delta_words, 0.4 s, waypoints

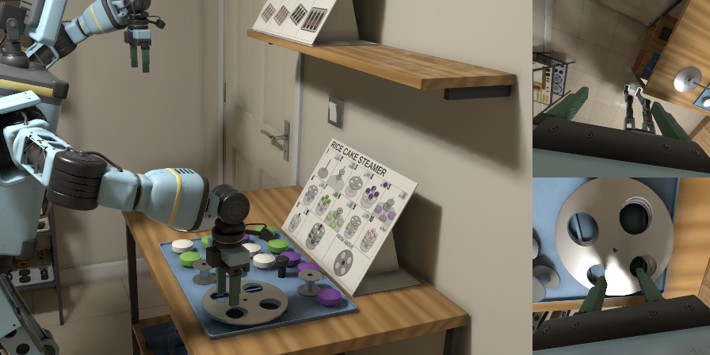R -68 675 1217, -1 100 0, 50 0 -87, 52. L -409 321 2088, 0 100 0, 48 0 -88, 110. Base. Camera 725, 1 32 95, 100 -2 0

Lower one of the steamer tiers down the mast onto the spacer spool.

R right 3 down 17 away 2 tipaway 0 L down 1 tipaway 0 B500500500
